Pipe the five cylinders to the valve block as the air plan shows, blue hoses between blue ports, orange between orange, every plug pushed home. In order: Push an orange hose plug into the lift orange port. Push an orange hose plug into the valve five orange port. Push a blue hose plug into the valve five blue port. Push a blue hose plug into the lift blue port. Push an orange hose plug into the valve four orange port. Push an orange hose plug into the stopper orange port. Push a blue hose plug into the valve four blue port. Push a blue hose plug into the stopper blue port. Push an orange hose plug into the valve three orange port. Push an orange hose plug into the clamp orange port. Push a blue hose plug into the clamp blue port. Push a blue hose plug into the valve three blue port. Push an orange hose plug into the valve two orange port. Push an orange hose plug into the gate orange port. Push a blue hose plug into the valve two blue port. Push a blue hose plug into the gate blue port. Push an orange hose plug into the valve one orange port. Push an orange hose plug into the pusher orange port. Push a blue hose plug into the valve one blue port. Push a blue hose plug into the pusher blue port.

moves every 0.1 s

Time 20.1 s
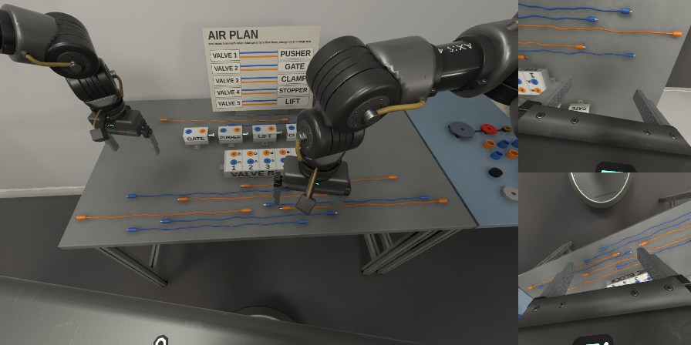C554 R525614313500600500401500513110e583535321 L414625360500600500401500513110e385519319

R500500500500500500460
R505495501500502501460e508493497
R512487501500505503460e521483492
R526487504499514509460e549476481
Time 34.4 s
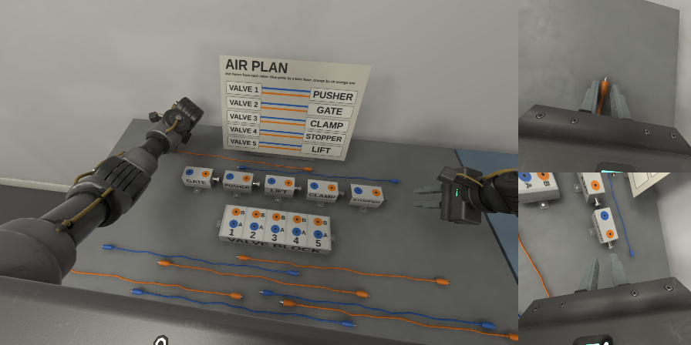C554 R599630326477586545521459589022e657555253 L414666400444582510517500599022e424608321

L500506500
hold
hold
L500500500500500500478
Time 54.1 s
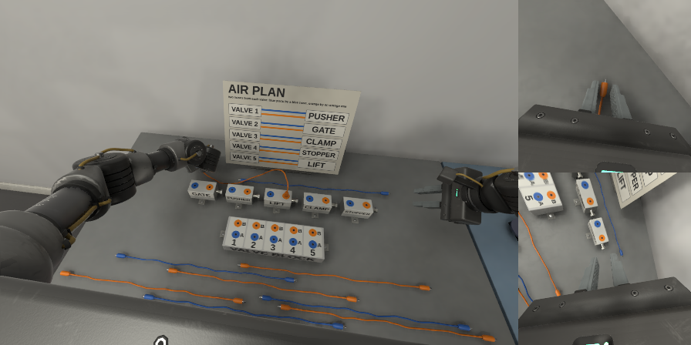C554 R599630326477586545521459589022e657555252 L434685401455571555578500563022e419604322

L500504499
hold
hold
L500500500500500500478
hold
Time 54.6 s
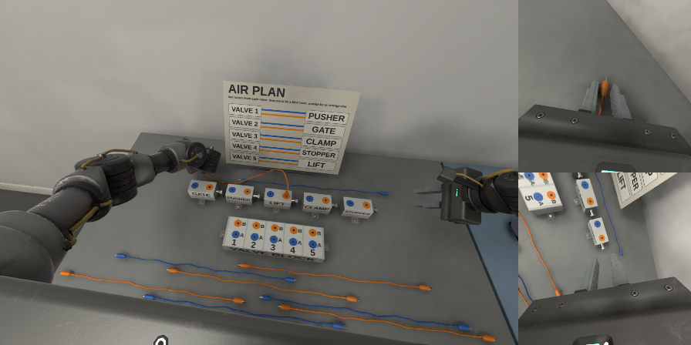C554 R599630326477586545521459589022e657555252 L434687401456571555578500563022e419605322

hold
hold
hold
hold
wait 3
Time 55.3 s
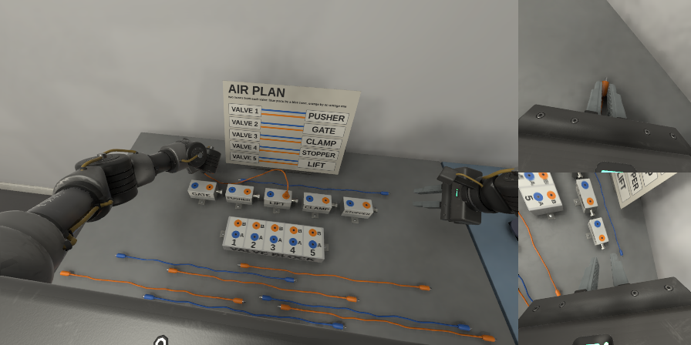C554 R599630326477586545521459589022e657555252 L434687401456571555578500563011e419605322

Le503495504
Le505492506
L501492497
L503479492
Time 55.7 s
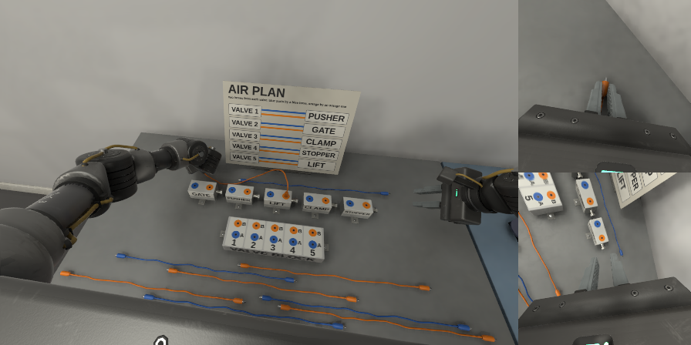C554 R599630326477586545521459589022e657555252 L434685400456571555578500563011e420603324

L510466481501499496500
L520458466503497490500
L528459454505496484500
L534464451506495480500
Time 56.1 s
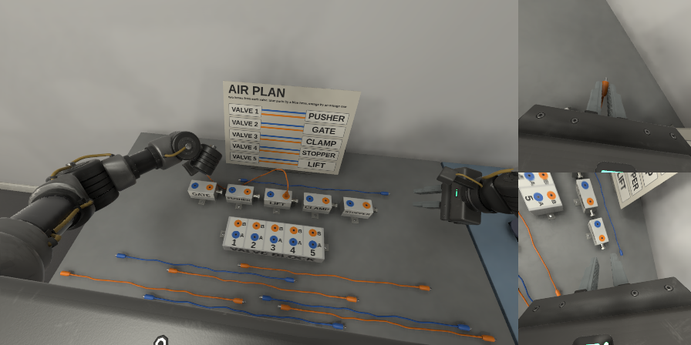C554 R599630326477586545521459589022e658555252 L444670386466574557575484565011e408606318

L538472451506494478500e507557450
L542478452505492476500e527566438
L544482450504491475500e543566430
L547485448502491474500
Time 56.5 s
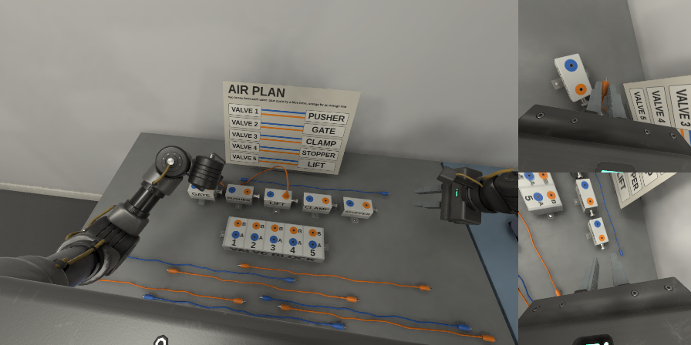C554 R599630326477586545521459589022e657555252 L460661367485579560558458570011e416630295

L551487447501490473500
L555489448499490472500
L558490450497489471500
L560493452494489470500
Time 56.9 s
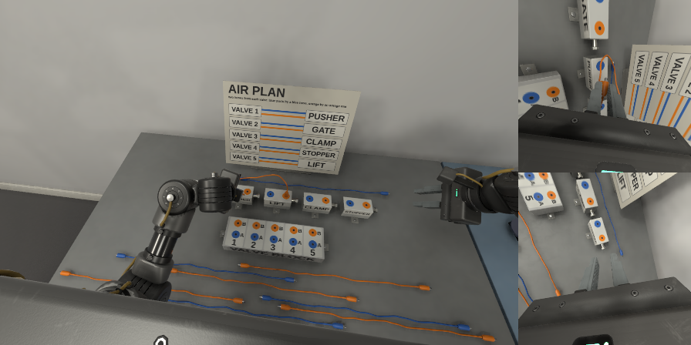C554 R599630326477586545521459589022e657555253 L482656347508581557528443577011e436643271

L562495455492489470500
L564498458489489469500
L565499461487489469500
L566502465484489469500
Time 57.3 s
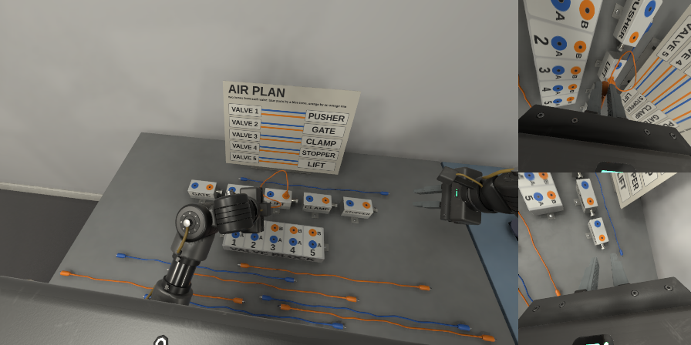C554 R599630326477586545521459589022e657555253 L507655331534581548492451587011e449645257

L566505469482489470500
L567510475478489470500e515498492
L564515482477490472500e511498500
L556524490479492477500e508498504
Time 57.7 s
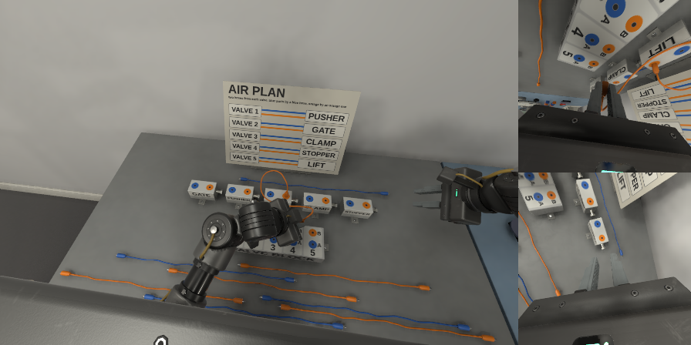C554 R599630326477586545521459589022e657555253 L533660322559574533466486593011e454644254

L542531497484495484500e502500505
L524531501492497491500
L510525502
L501515501
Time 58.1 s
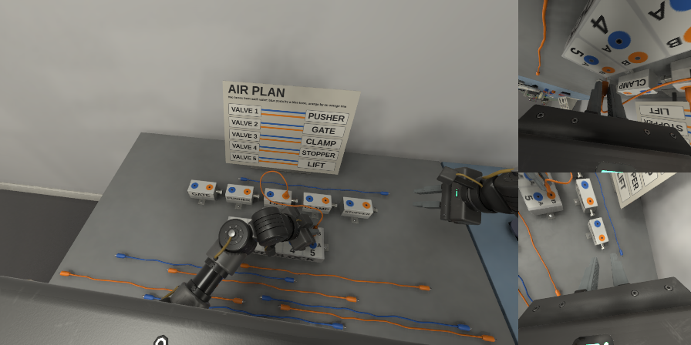C554 R599630326477586545521459589022e657555252 L542670322565571527461500592011e453644255

hold
hold
hold
L499501501
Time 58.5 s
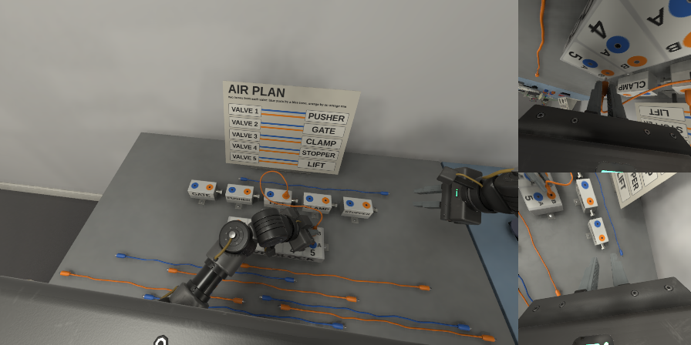C554 R599630326477586545521459589022e657555252 L542671322565570528461500592011e453644255

L499502501
L499503501
L500504500
L500505500
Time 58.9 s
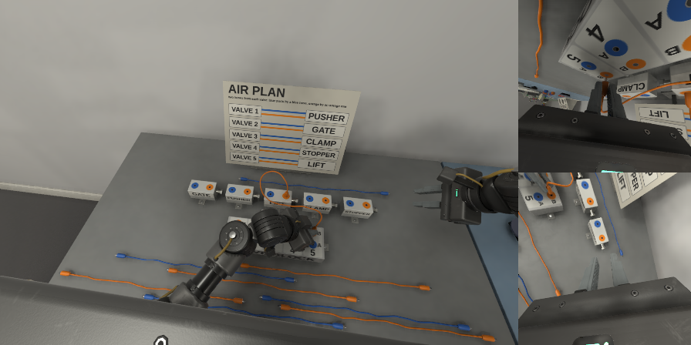C554 R599630326477586545521459589022e657555253 L542673323565570528461500592011e452644256

L500505500
L500505500
L500506500
L499507500
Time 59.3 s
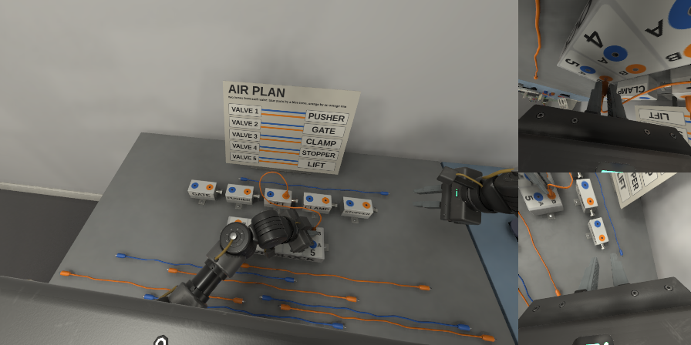C554 R599630326477586545521459589022e657555253 L542674323566570528461500592011e452644256

L499508500499500501500
L500509500
L500510500
L499511500
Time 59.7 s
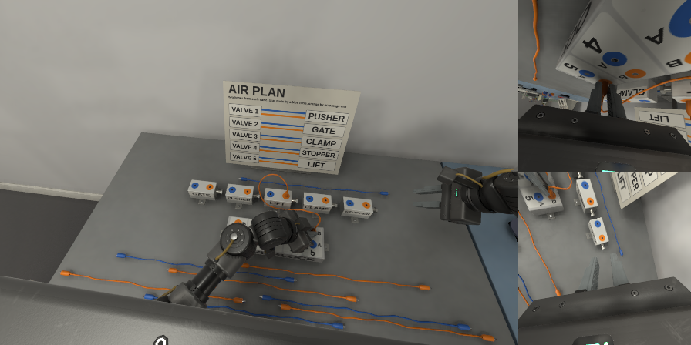C554 R599630327477586545521459589022e657555253 L542676323566570528461500592011e451644256

L499511500
L499513500
L499515500
L500501501499500502500
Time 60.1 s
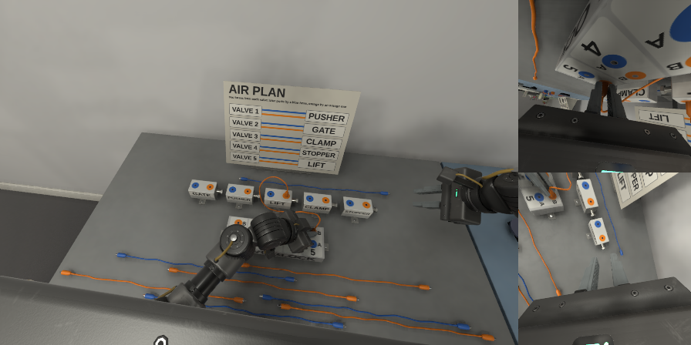C554 R599630327477586546521459589022e658555253 L543677324567569529461499592011e451645257

hold
hold
L500500500
hold
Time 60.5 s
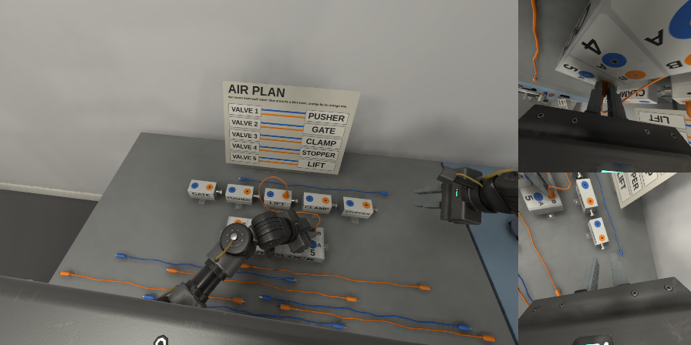C554 R599630326477586545521459589022e657555253 L542676323565570528461500592011e451644256

hold
L500499500
L500498500
L500498500500500501500
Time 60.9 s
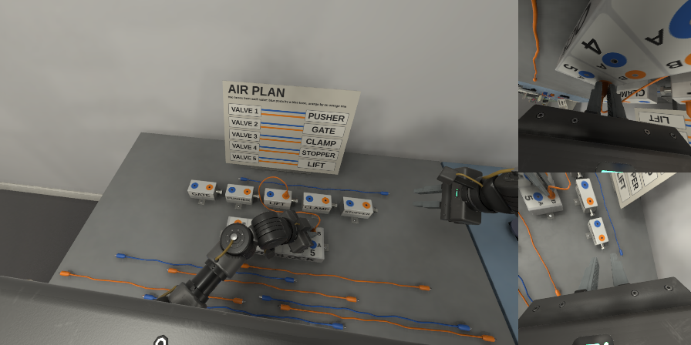C554 R599630326477586545521459589022e657555252 L542676322565571527461500592011e451644256

hold
hold
L500500500500500500500
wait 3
R500494505502503501500 L500500500500500500515
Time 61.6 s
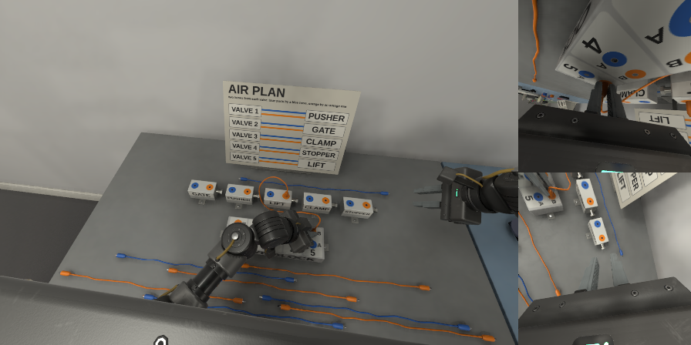C554 R599630326477586545521459589022e657555253 L542676323564572527461500592011e452644256

R499489510506509502500 L498498499500500500511
R498494519513519505500 L493491497500500499500
R498504525519529509500 L484482494
R499512527522534513500 L475469491
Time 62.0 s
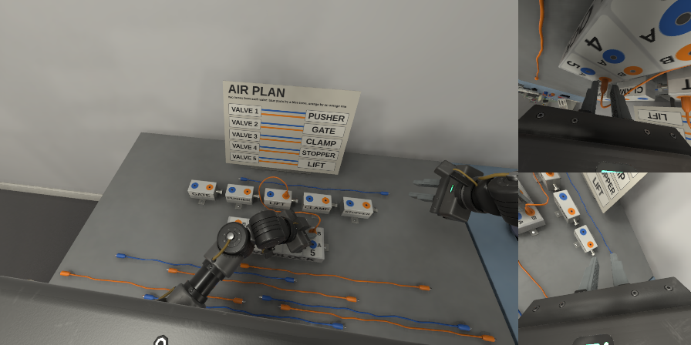C554 R598628333484577562543449574022e657558252 L539673322565571527461500592022e451645254

R500515526521535515500 L469460490e498500502
R501516521517531514500 L468459493500502500500e490498530
R501515518513526513500 L469464499501505501500e469492565
R501513517511523513500 L470469502500508503500e444480595
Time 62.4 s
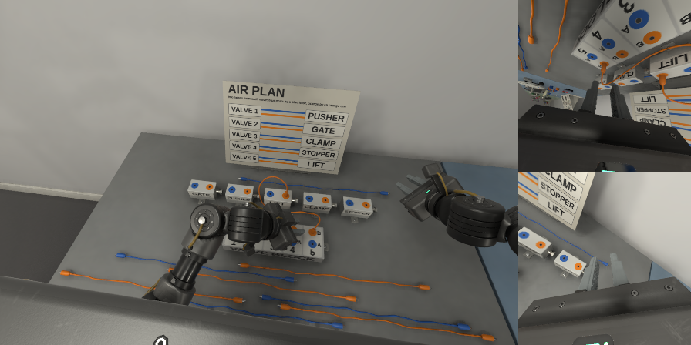C554 R598634342502559581577447536022e654572255 L527657319566570527463499593022e445644264

R501513518511523514500 L466471503500510504500e426460611
R501517519511528516500 L456469505500514506500e421439610
R502521519511533519500 L446467508501518508500e424426595
R503525519511536522500 L440466512503521510500e428418574
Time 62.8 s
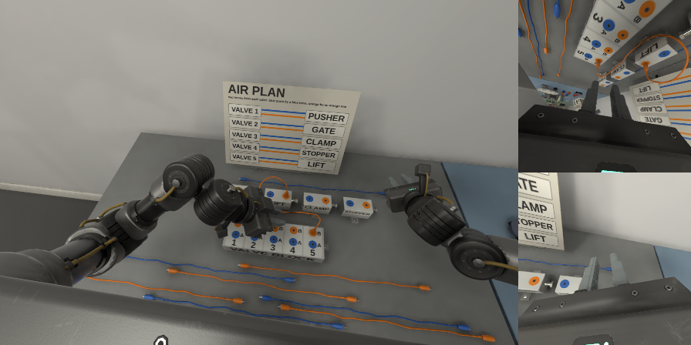C554 R599640349520550584593465498022e645591262 L512645320564575518480494598022e417624303

R503526519510536522500 L439470514504521510500e432419551
R502522515507530517500 L449477513505518508500e445433529
R501516511503523513500 L461485510504513506500e461451514
R501514508502519511500e471509527 L469489508504511506500e470462507
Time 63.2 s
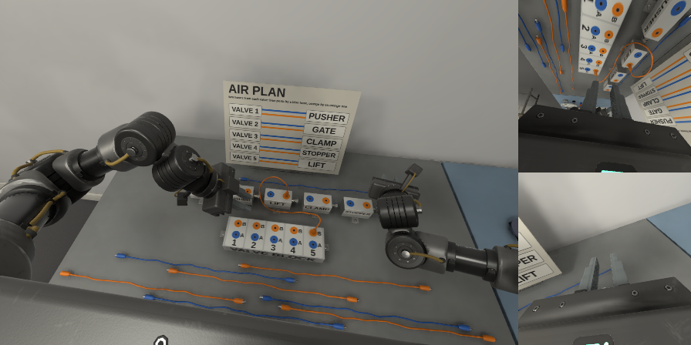C554 R600649355541550576590490458022e628608273 L492635325558581509504486599022e395598317

R502513508502518510500e479492534 L471490509504510506500e473464505
R503516510501523511500e479490533 L464490513507512507500e468457502
R503521513500531515500e472507521 L448488519511516509500e459446496
R501526514498538519500e461526509 L436487524515519511500e455446487
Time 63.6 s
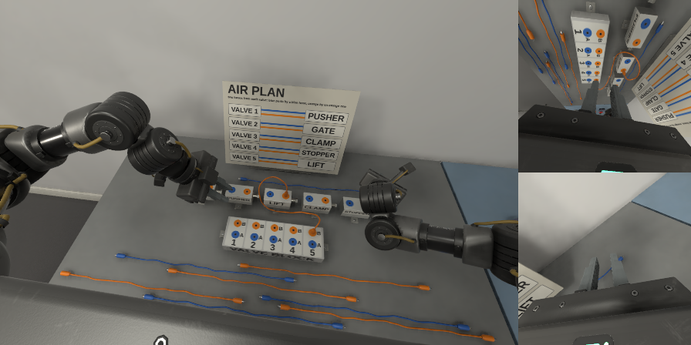C554 R600656359554557562573505432022e618608284 L477631330551586508522478595022e382581317

R501528512496542519500e451533506 L430489525518520512500e456453479
R503529510494542518500e439528512 L431493525520520513500e460468472
R505529509491542516500 L433496527522519513500e462480465
R506531506489538514500 L438499527524517512500e465488461
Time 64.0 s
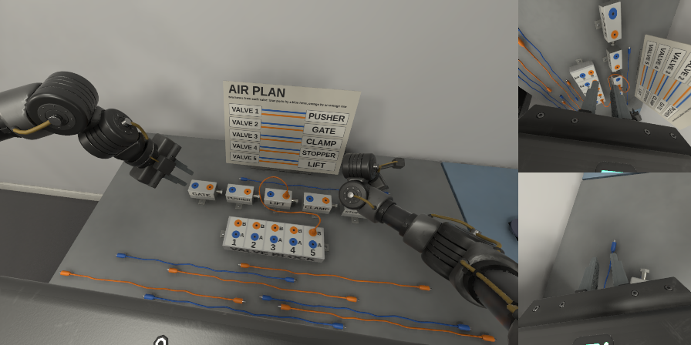C554 R602667364563575522521511403022e595619289 L450628341540590519551461576022e365567307

R507528504489531510500 L446502524523514510500e469493460
R508526501492521506500 L458504518519511508500e476499465
R511521500 L471503512512507505500
R511515500499502501500 L485502507506503503500
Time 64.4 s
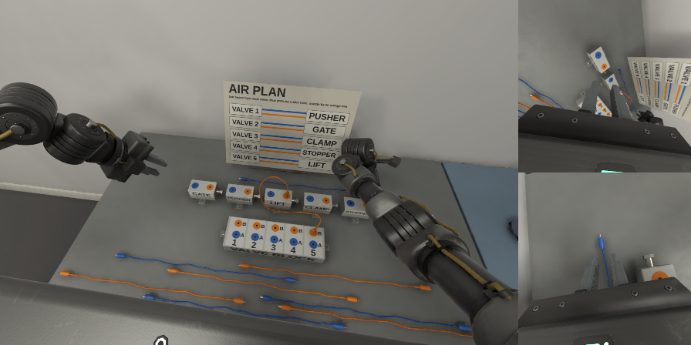C554 R605677365557582493488500401022e576615298 L432629348534587536567451555022e356565293

L494500504
hold
hold
hold
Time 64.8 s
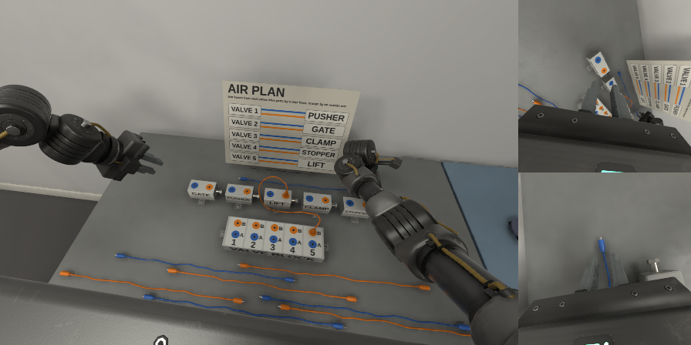C554 R606679365557582493489500401022e575615298 L430629349533587537568450554022e354565292

L500500499
hold
R502500500 L502500499
R502500500 L502500499
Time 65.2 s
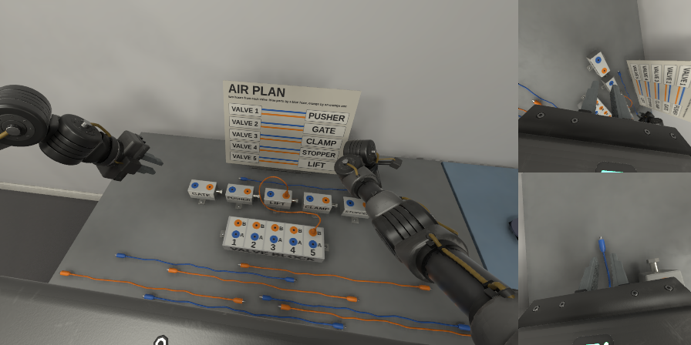C554 R606679365557582494489500401022e575615298 L430629349533586538568450554022e355565292

hold
hold
hold
R508501499
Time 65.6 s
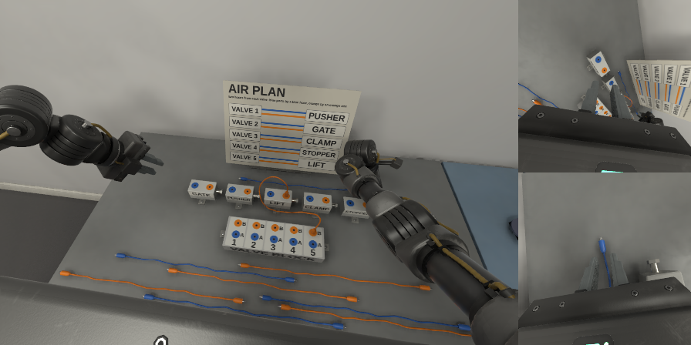C554 R607679365557582494489500401022e575615298 L430629349533586537568450554022e355565292

R517504499
R522508499
R519512499500499500500
R513514499
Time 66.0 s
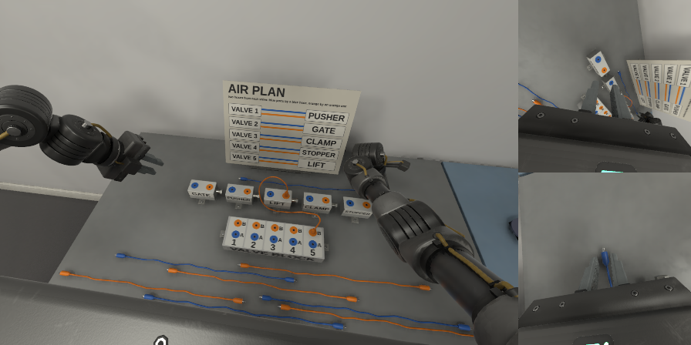C554 R614682365557582494489500401022e577615298 L430629349533586537568450554022e355565292

R507514499
R502511500
R500508500
hold
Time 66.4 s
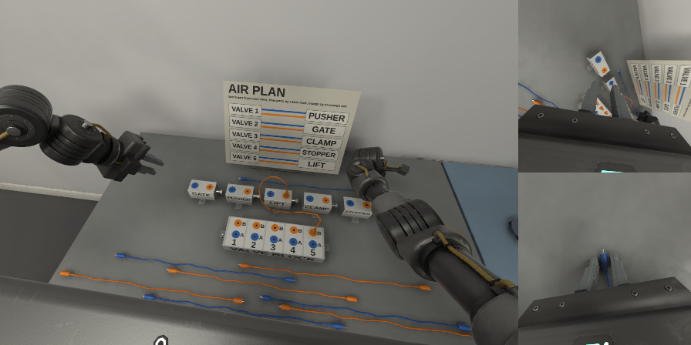C554 R616686365557582494490500401022e577614299 L430629349533586537568450554022e355565292

R500502500
hold
R500500500500500500478
hold
hold
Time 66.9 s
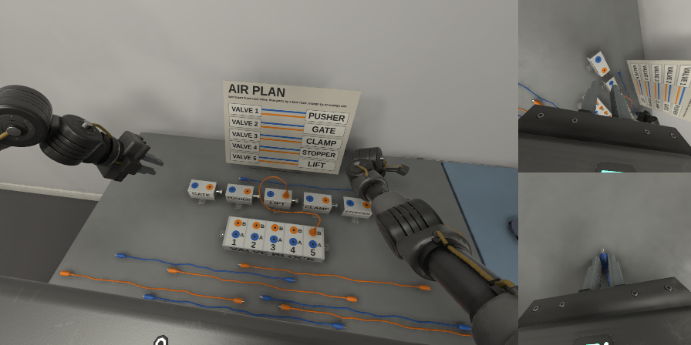C554 R615687365557582494490500401013e576614299 L430629349533586537568450554022e355565292

hold
hold
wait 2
Re512504493
Re520506489
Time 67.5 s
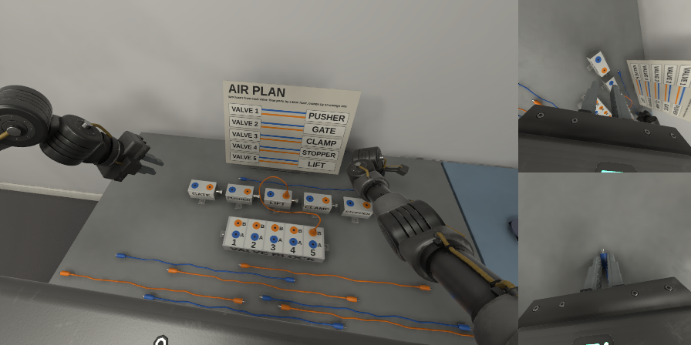C554 R615687365558582494490500401011e578615298 L430629349534586537568450554022e355565292

Re523506489
Re520503492
Re518500495
Re516497498
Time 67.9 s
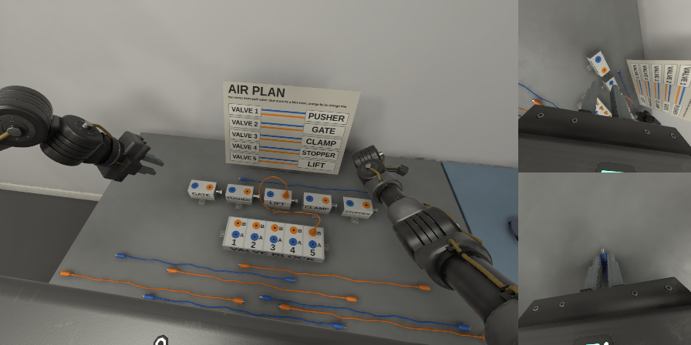C554 R615687365558582494490500401011e585616295 L430629349533586537568450554022e355565292

Re513495501
Re510493503
R501500500e507491506
Re505489509
